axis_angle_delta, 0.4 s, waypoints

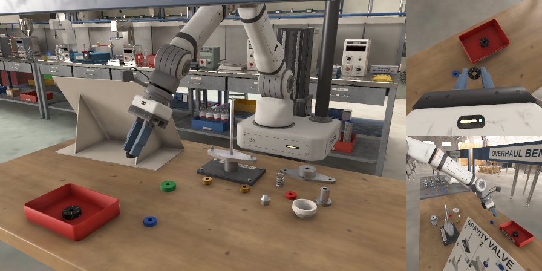R 749 -98 153, 49 -21 -85, -37 -93 1, 29. Base. Camera 1275 421 420, -81 -50 -31, -52 85 -1

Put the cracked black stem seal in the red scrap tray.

position: 9.0 -4.5 -7.1; rotation: 0.12 0.17 0.98 10.7; gripper: 2.6
base: 0.0 0.0 0.0
